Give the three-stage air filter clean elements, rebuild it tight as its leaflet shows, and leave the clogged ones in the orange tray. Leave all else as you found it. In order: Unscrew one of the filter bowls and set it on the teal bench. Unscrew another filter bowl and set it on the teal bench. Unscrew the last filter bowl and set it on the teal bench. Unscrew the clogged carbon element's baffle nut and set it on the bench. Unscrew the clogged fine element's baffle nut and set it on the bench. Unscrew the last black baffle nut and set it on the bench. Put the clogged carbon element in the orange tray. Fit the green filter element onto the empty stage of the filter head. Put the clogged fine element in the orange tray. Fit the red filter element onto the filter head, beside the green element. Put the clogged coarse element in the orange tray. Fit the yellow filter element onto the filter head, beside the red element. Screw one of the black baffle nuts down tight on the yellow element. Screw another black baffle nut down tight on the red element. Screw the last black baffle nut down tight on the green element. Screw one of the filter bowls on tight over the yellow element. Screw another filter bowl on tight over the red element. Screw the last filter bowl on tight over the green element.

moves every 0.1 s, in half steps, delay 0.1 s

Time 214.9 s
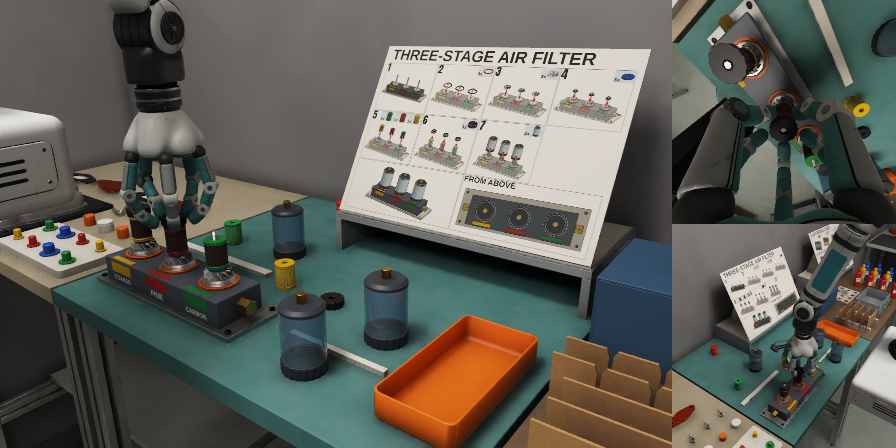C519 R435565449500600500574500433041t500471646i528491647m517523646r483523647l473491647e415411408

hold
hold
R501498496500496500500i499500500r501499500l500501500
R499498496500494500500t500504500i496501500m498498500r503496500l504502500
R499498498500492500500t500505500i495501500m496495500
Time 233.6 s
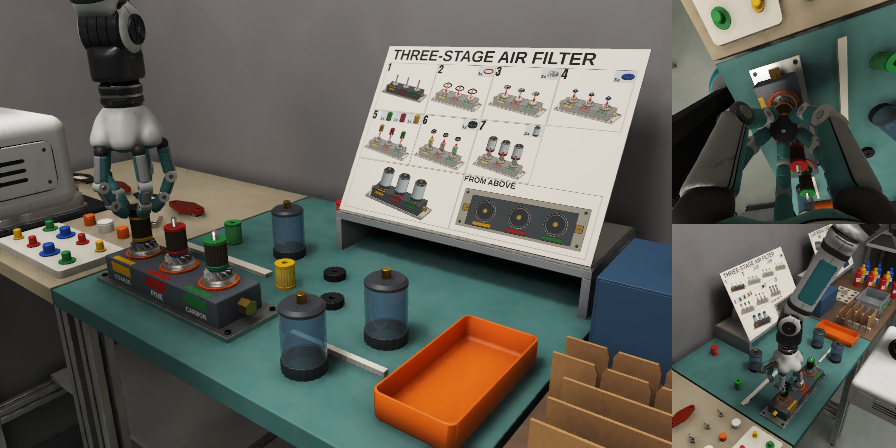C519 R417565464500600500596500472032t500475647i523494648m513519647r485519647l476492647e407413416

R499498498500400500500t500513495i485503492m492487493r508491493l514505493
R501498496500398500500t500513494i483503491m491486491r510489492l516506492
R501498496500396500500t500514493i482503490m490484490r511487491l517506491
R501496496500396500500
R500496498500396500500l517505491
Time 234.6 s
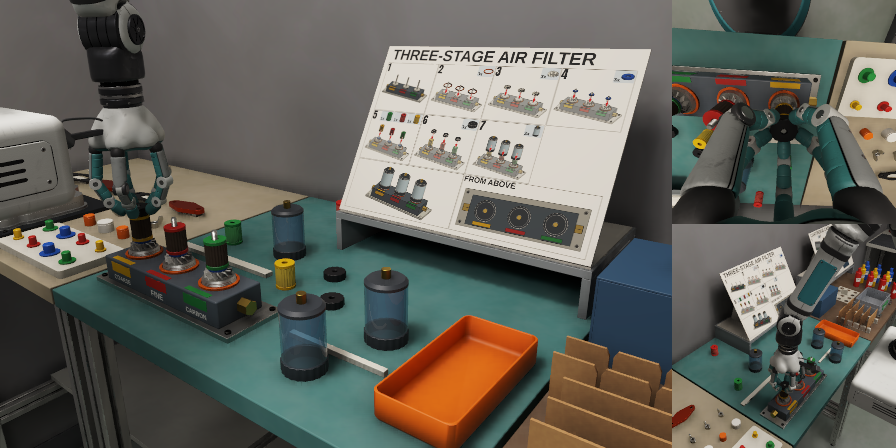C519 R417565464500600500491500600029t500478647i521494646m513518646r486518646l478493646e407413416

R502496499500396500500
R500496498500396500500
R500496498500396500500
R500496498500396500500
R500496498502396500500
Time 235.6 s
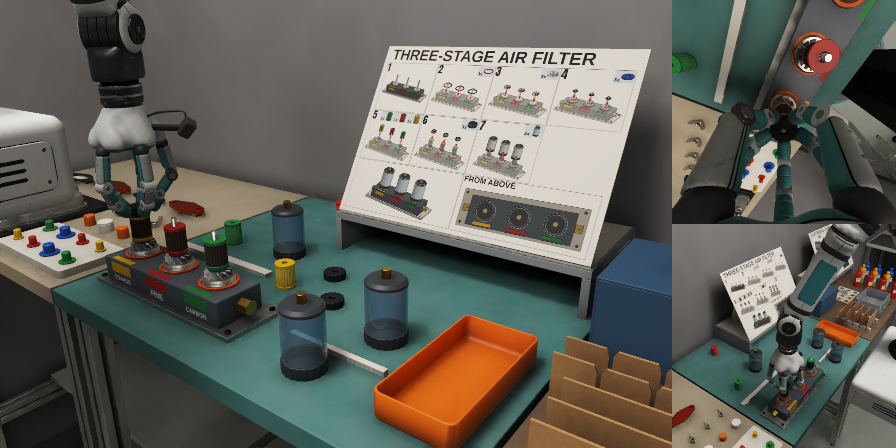C519 R417565464500600499412500453029t500478647i521494646m513518646r487519646l478493646e407413416

R500496498502402500500
R500496498500436500500
hold
hold
hold
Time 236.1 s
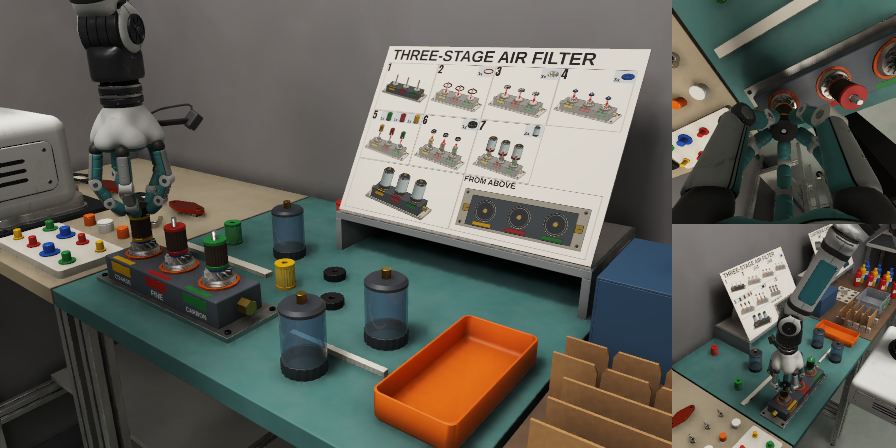C519 R417565464500600500452500412029t500478647i521494646m513518646r487519646l478493646e407413416

Rt500508496i489501495m495491495r506493496l509502496
R500496498500504500500t500501500i499500500m499499500r501499500l501500500
R500496498500506500500t500499500i501500500m500501500r499500500l499500500
R500498498500506500500r499500500
R500498498500506500500t500499499i500500499m500500499r499500499l499499499
R500498498500514500500i500500499m500500499r499500499
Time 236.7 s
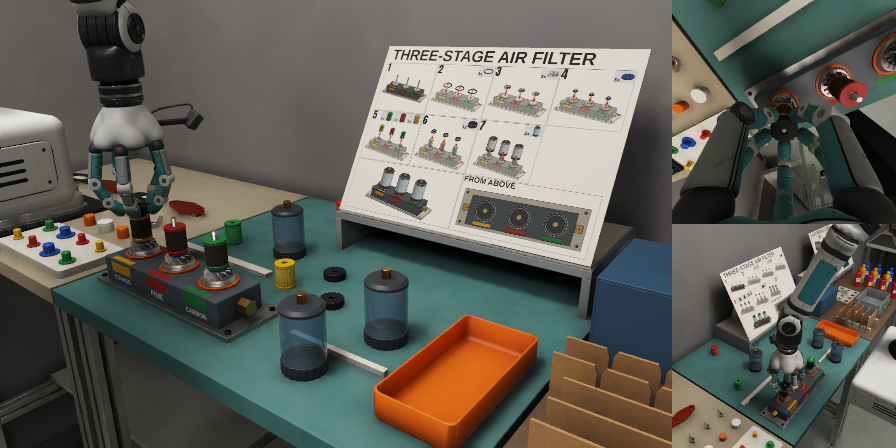C519 R417565464500600500448500414033t500476647i523493647m515520647r486520647l476493646e407413415

R501498496500548500500t500495499i504498499m502503499r497503499l496498499
R501498496502584500500t500495500i505498500m502504500r496505500l496498501
R499498498502598500500m502504500
R499500496500600502500i502499500m501502500r499502501
R501500496500602502500r501499501
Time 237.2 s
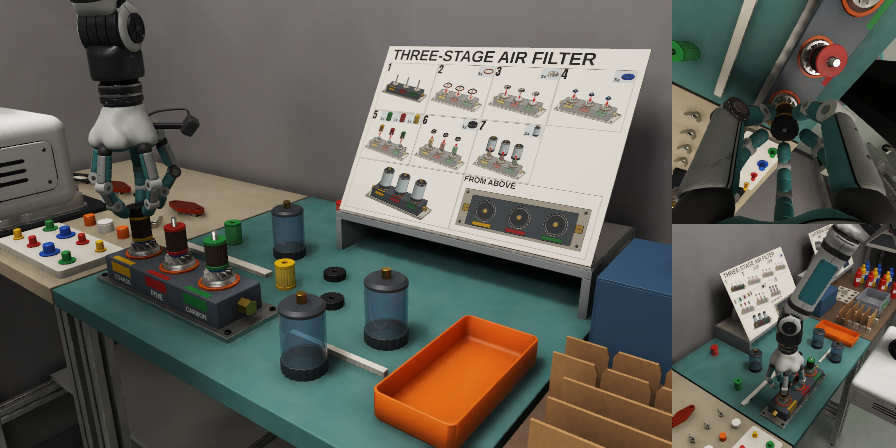C519 R417565464500600500408500462043t500471646i528491647m517524646r482525646l473491647e407413415

R500498498500602500500
R500498498500602500500
R500498498500602500500
R501498496500602500500
R499498496500602500500
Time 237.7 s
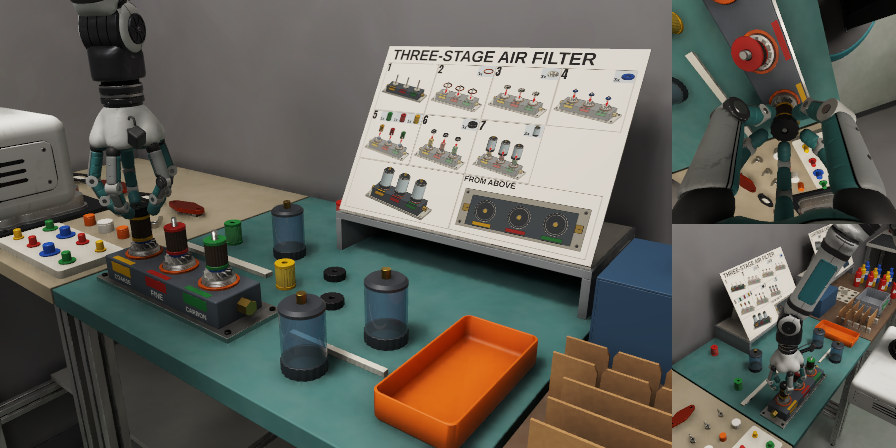C519 R417565464500600500417500555043t500471647i528491646m517524646r483524647l472491647e407413415

R499500498500602500500
R500500498500602500500
R500498498500602500500
R501498496500602500500
R501498496500600500500
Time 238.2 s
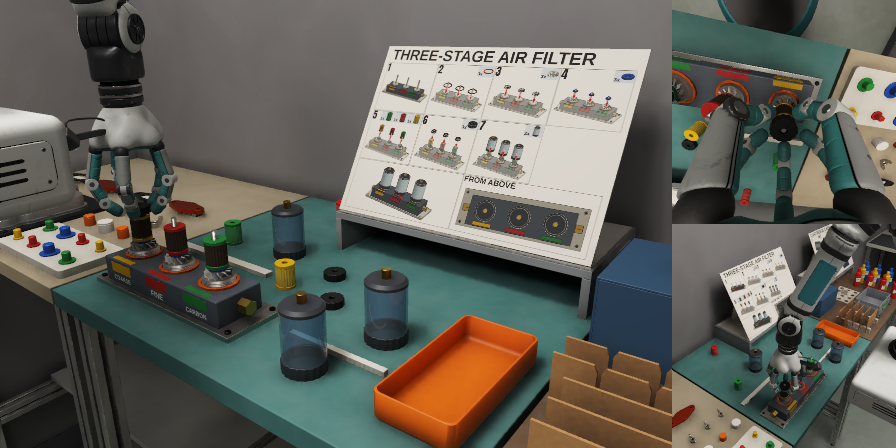C519 R417565464500600500499500600043t500471647i528491646m517524646r483524647l472491647e407413416

R500498498502600500500
R500498498502602500500
R501498496500602500500
R501498496500602500500
R500500498500602500500
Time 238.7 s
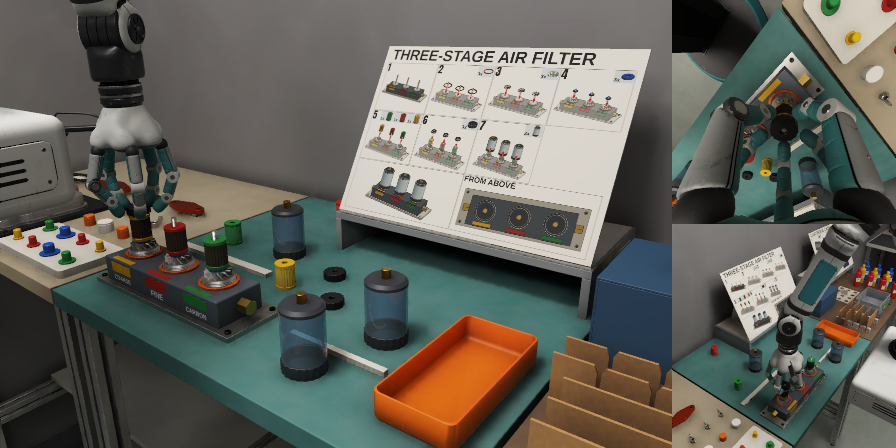C519 R417565464500600500581500558043t500471647i528491646m517524646r483524647l472491647e407413416

R500500498500602500500
R500498498502602500500
R500498498502602500500
R501498496500598500500
R499498496500566500500
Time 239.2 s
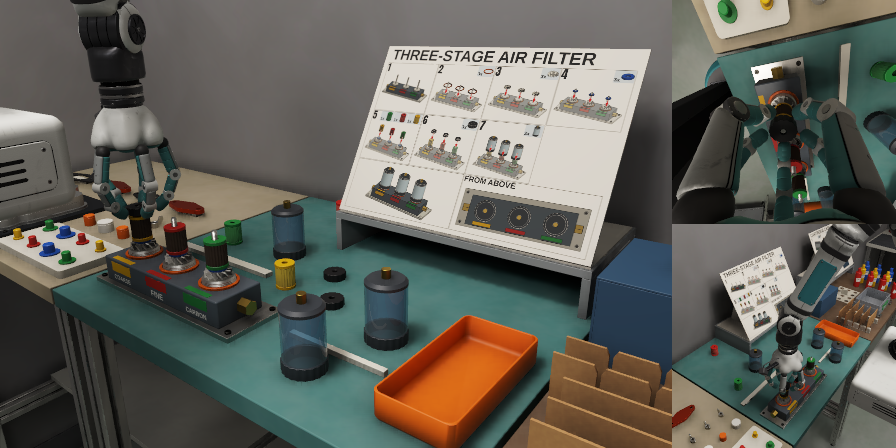C519 R417565464500600500594500466043t500471647i528491646m517524646r483524647l472491647e407413416

R499498498500526500500
hold
hold
R500498498502496500500t500501500r501499500l501501500
R500498498502492500500t500504500i496501500m498497500r503496500l505502500
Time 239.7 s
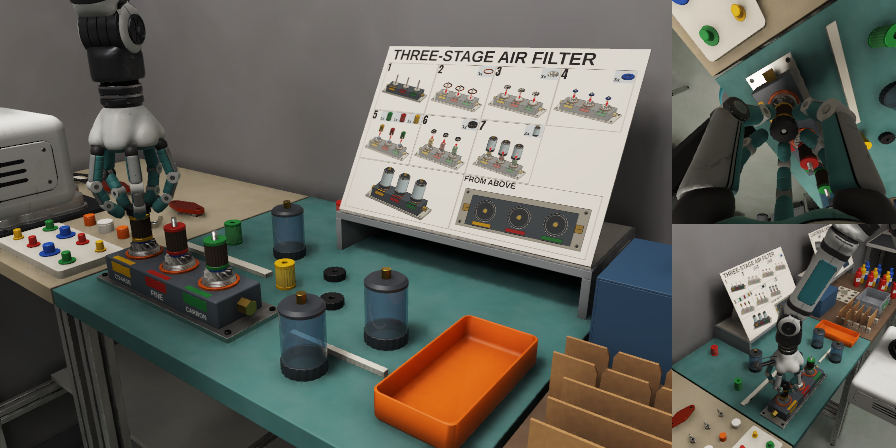C519 R417565464500600500585500447042t500471647i528491646m517524646r483524647l472491647e407413416

R501498496500492500500t500505500i493502500m496494500r503495500
R501498496500488500500t500505500i491503500m495492500r503495500l505502500
R500498498500476500500t500505500i496501500m497496500r503495500l506502500
R500498498500462500500t500502499i498501499m499498499r503496498l504501498
R500500498500436500500t500507496i491503495m495492495r507491494l511504494
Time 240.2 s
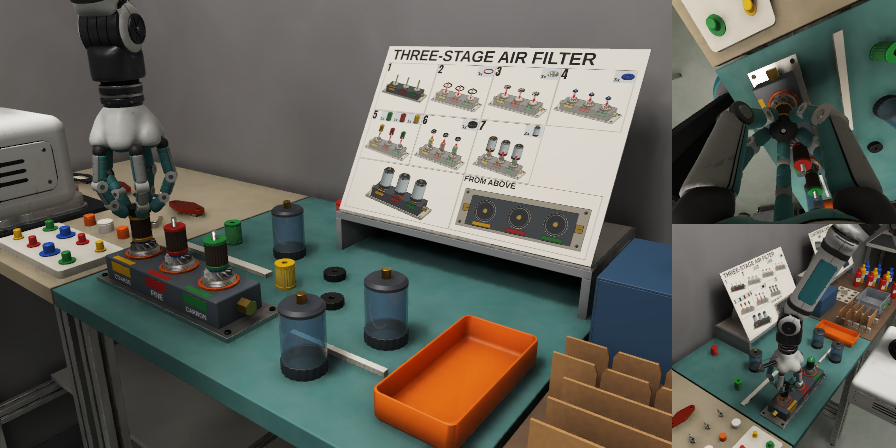C519 R417565464500600500592500462033t500476647i523493647m514520647r485520648l477492648e407413415

R500500498500410500500t500511494i484505491m490486491r511486490l517506490
R500498498500398500500t500511494
R500498498500396500500t500512494i483505491m489486491r511485490l518506490
R500498498500396500500
R500496498500398500500
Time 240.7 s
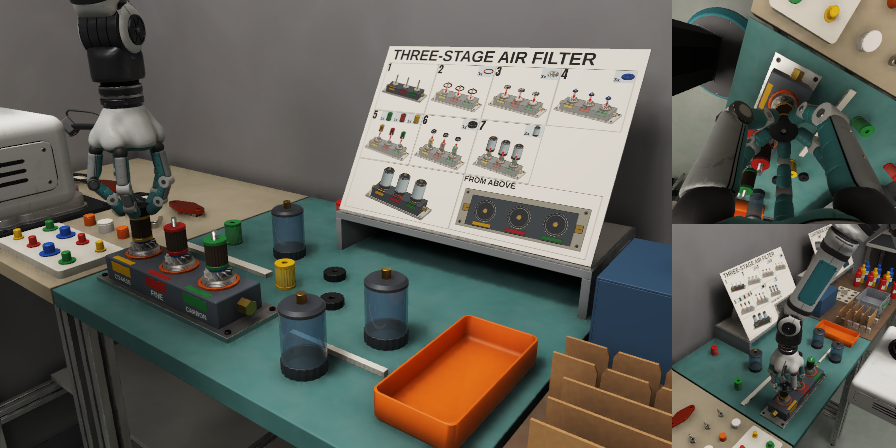C519 R417565464500600500589500546030t500477646i522493646m514518646r487519646l478493646e407413416

R500496498500398500500
R500498498500396500500
R500496498500396500500
R500496498500396500500
R500498498500396500500
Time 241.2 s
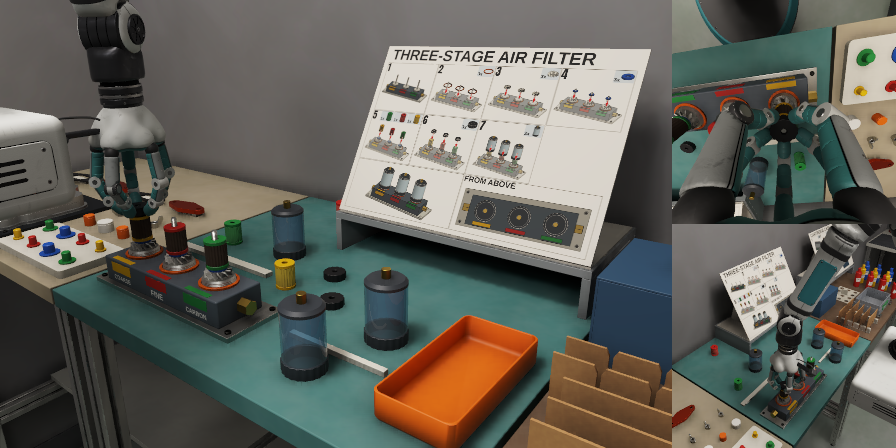C519 R417565464500600500511500599030t500477646i522492646m514518646r487518646l478493646e407413416

R501496496500396500500
R500496498500398500500
R500498498500398500500
R500496498500396500500
R500496498500396500500
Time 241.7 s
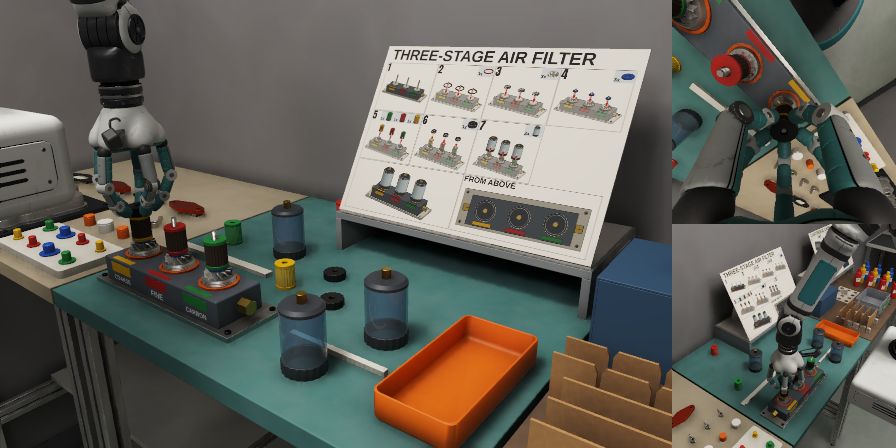C519 R417565464500600500423500564030t500477646i522492646m514518646r487519646l478493646e407413416

R500496498500396500500
R500496498502396500500
R500496498502398500500
R500496498500398500500i483507491r510485491l517505491
R500496498500396500500
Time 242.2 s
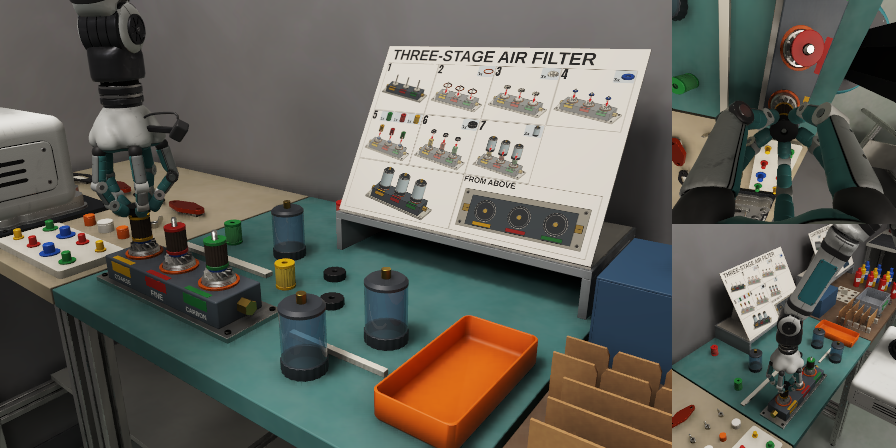C519 R417565464500600500404500472030t500477646i522493646m514518646r487519646l478493646e407413416

R500496498500396500500
R500496498502402500500
R500496498502436500500
R500496498500476500500
hold
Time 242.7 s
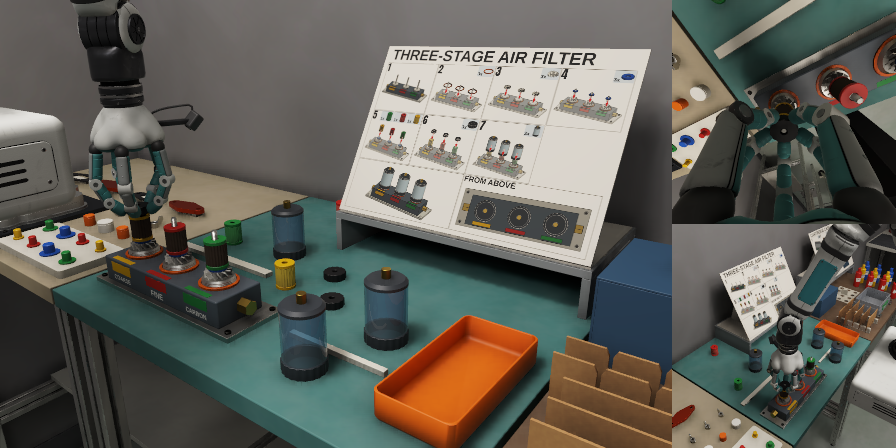C519 R417565464500600500452500413030t500477646i522493646m513518646r487519646l478493646e407413415

hold
R500496498502502500500t500506497i490503495m494492495r506491495l510503495
R500496498502504500500t500501500i499500500m499499500r501499500l501500500
R500498498500506500500t500499500i501500500m500501500r499500500l499500500
R500498498500506500500r499500500
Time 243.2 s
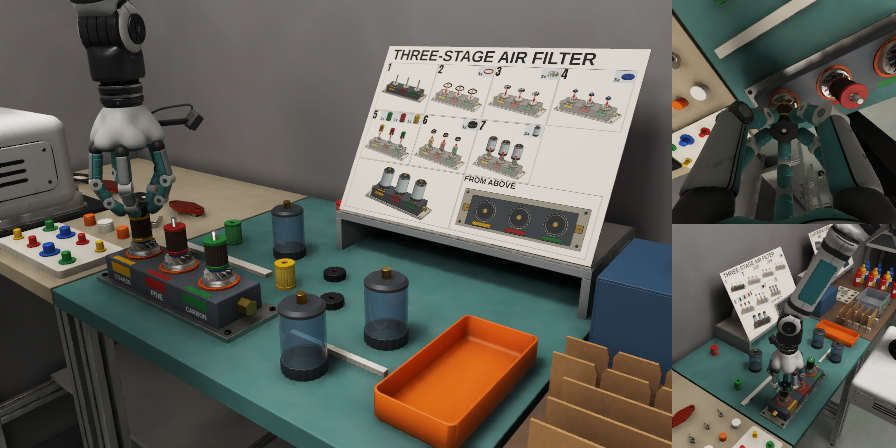C519 R417565464500600500450500413032t500476646i523492647m515519647r486520647l477493647e407413415

R500498498500506500500t500499499i500500499m500500499r499500499l500499499
R501498496500514500500i501500499m500500499l499499499
R501498496500548500500t500497500i503499500m501502499r498502499l497499500
R501498496500584500500
R500498498500598500500m501502500
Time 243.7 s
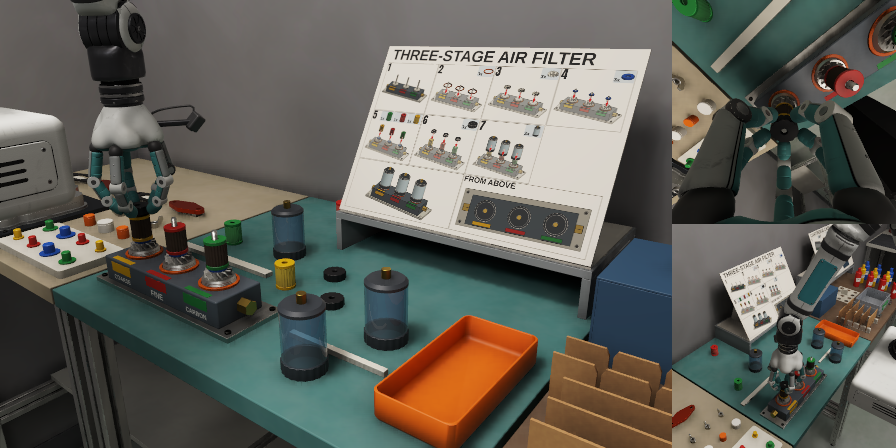C519 R417565464500600500428500430036t500474646i525492646m515521646r485521646l475492646e407413415

R499500498500602500500r499502500l498499500
R499500496500602500500t500499500i501500500
R501498496500602500500m501501500
R500498498500602500500t500499501m501501501
R500498498500602500500
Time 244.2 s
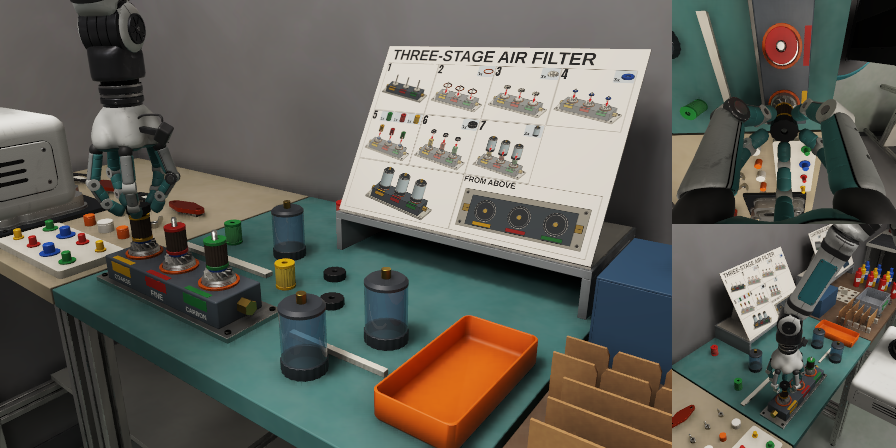C519 R417565464500600500402500520041t500472646i527492646m517523646r483523646l473491646e407413415

R500498498500602500500
R501498496500602500500
R501498496500602500500
R500498498500600500500
R500498498500600500500
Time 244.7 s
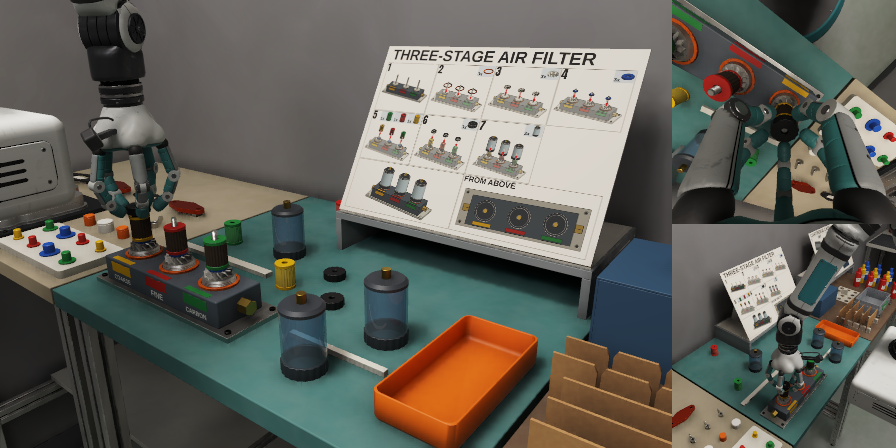C519 R417565464500600500461500592042t500471647i527492646m517523647r483523646l473491646e407413415

R499498498500602500500
R500498498502602500500
R501498496502602500500
R501498496500602500500
R500498498500602500500
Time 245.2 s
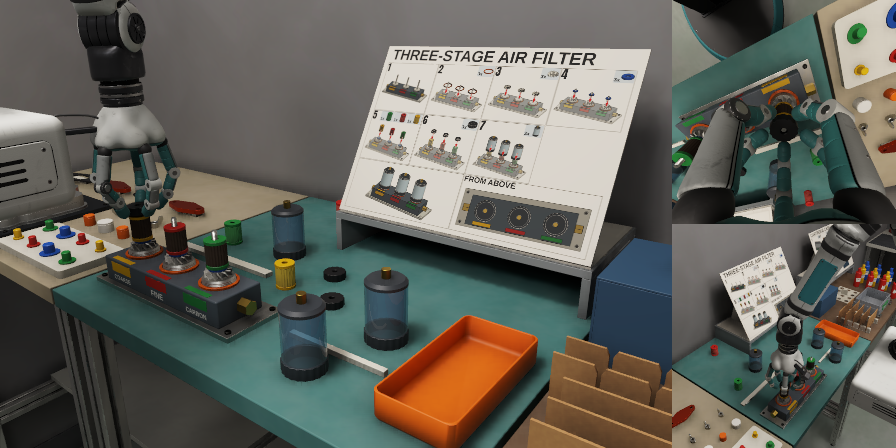C519 R417565464500600500554500584042t500471647i527492646m517523647r483523646l473491646e407413415

R500500498500602500500
R501500496500602500500
R501498496500602500500
R499498498500602500500
R499498498502600500500
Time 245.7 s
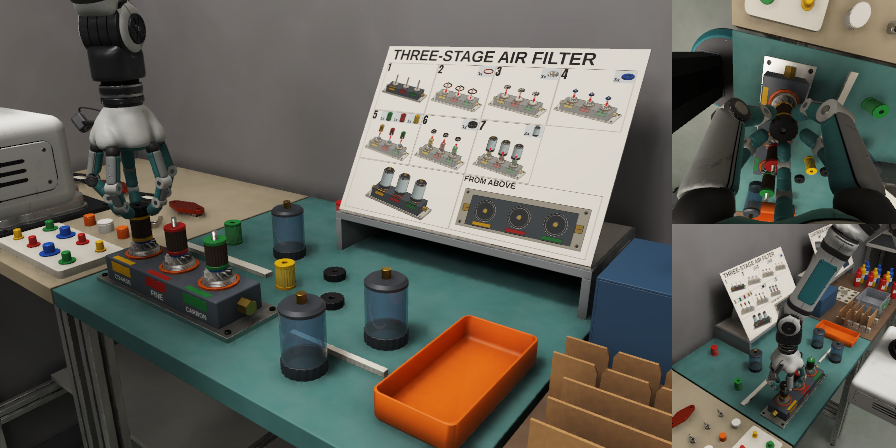C519 R417565464500600499600500503042t500471647i527492646m517523647r483523646l473491646e407413416

R500498498502598500500
R501498496500568500500
R501498496500526500500
hold
hold
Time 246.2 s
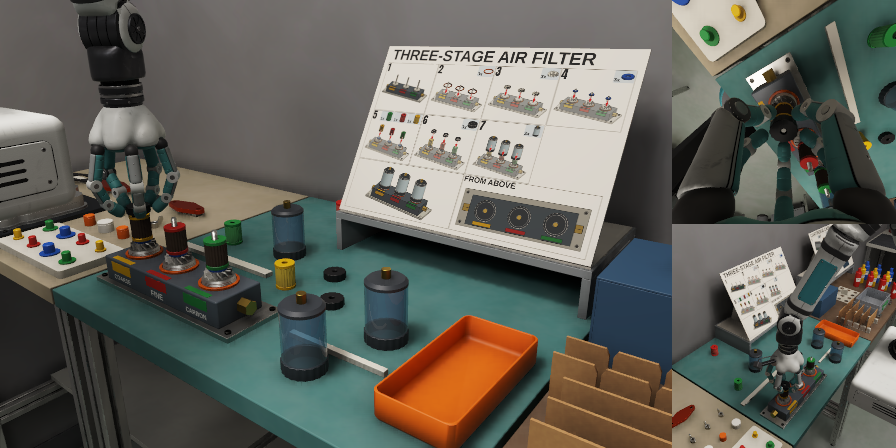C519 R417565464500600500585500447042t500471647i527492646m517523647r483523646l473491646e407413415

R500498498500496500500t500502500m499499500
R500498498500494500500t500505500i496501501m497496500r502497501l503501501
R500498498500490500500t500506500r504494501l507502501
R500498498500488500500t500506500i495501500m497496500r503496500l504502500
R499498496500478500500t500501500i494502500m497496500r503495500l506502500
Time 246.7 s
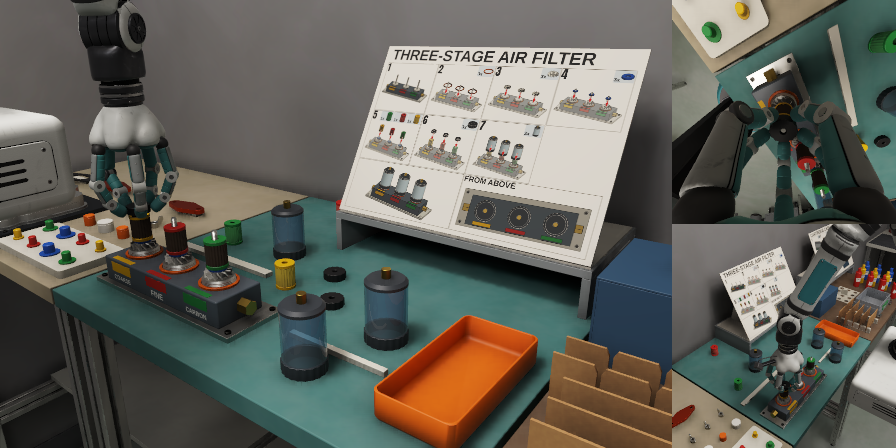C519 R417565464500600500588500452034t500476647i524492647m515520647r485520647l476492647e407413415

R501500496500462500500t500504498i495501498m497497498r503496498l505502498
R501500496500434500500t500508496i490503495m494491495r507491495l511504495
R500498498500410500500t500512494i485504491m492488492r510488491l515506491
R500498498500398500500t500513494i484505491m491487492r511487491l516506491
R500498498500396500500t500513493i483505490m490485490r511486490l517506490
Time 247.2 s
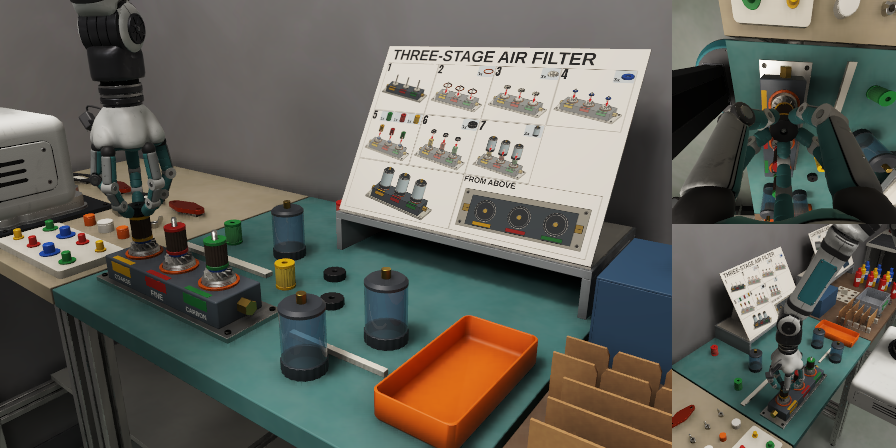C519 R417565464500600500600500508029t500477647i521493646m513518646r486518646l479493647e407413415

R500496498502396500500m490486491
R500496498502398500500
R500496498500398500500m491486491
R500496498500396500500
R500496498500396500500
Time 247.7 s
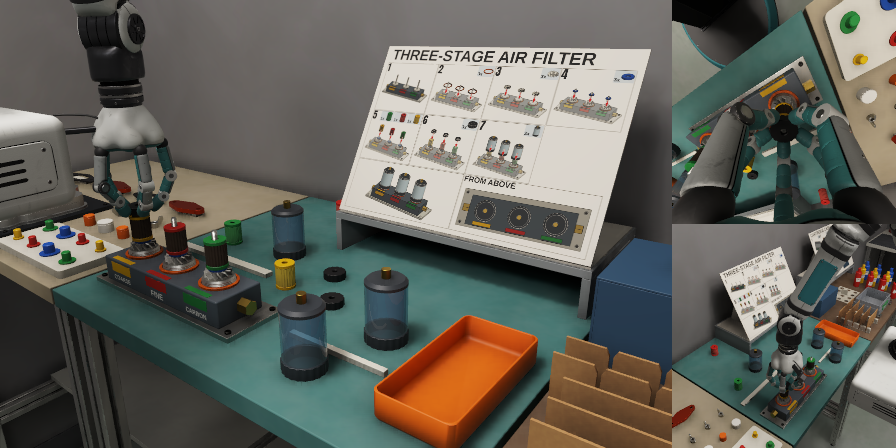C519 R417565464500600500548500588029t500478646i521493646m513518646r487518646l479493646e407413415

R500496498500396500500
R500496498500396500500
R500496498500398500500
R500496498500398500500
R500496498502396500500
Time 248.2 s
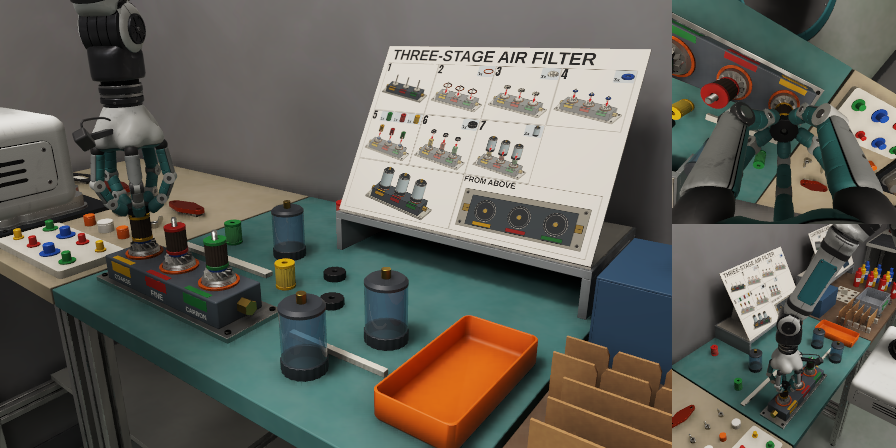C519 R417565464500600499454500589029t500478646i521493646m513518646r487518646l479493646e407413416

R500496498502396500500
R500496498500396500500
R500496498500396500500
R500496498500396500500
R500494498500398500500i482504491m491485491r511487491l516507491
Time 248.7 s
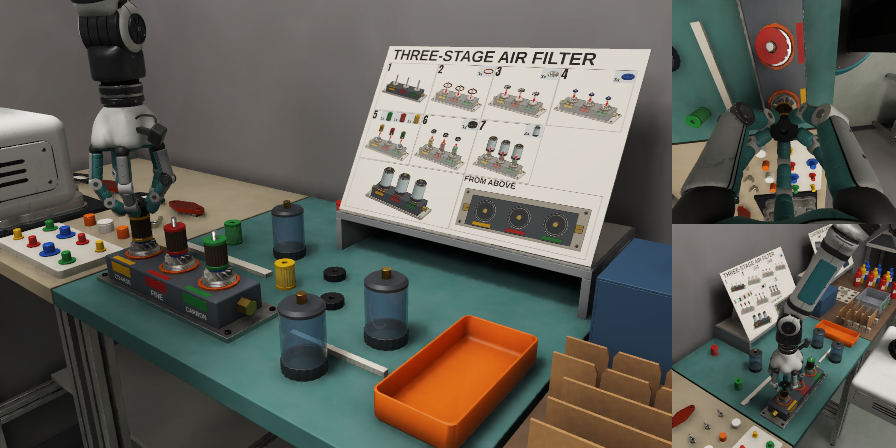C519 R417565464500600500401500510029t500478646i521493646m513518646r487518646l479493646e407413416

R500494498502398500500
R500492498502396500500
R501492496500396500500
R501496496500402500500
R499498496500436500500
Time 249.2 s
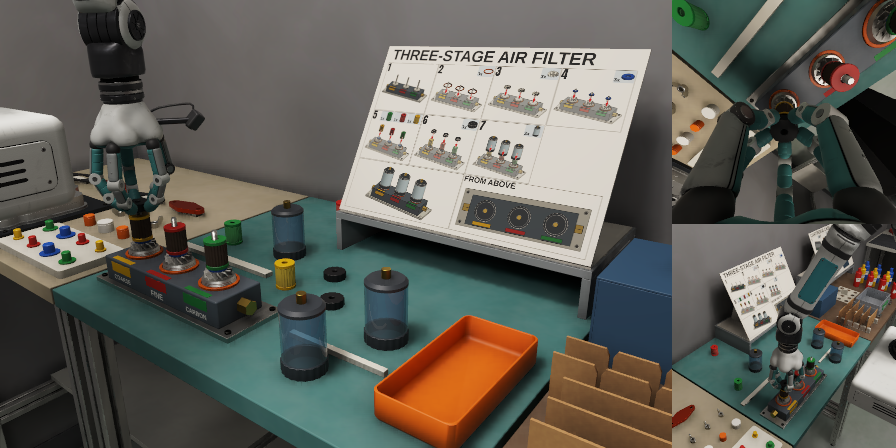C519 R417564464500600500436500423029t500478646i521492646m514518646r488519646l479494646e407413415

R499498496500476500500
Rt500511495i485505492m491488493r508488493l514504493
Rt500509496i488504494m492491495r506490495l511503495
hold
Rm493490494
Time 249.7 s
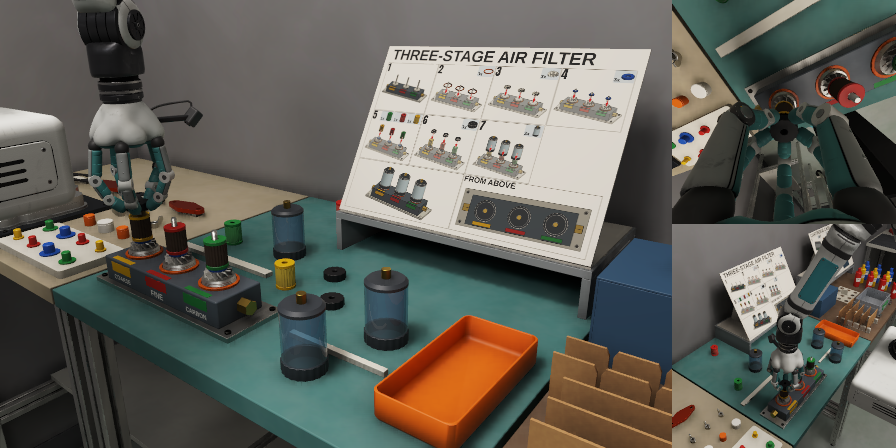C519 R417564464500600500452500412029t500478646i521493646m514518646r487519646l479493646e407413414

R500500498r507490494
hold
R501500496
hold
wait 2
R500488498
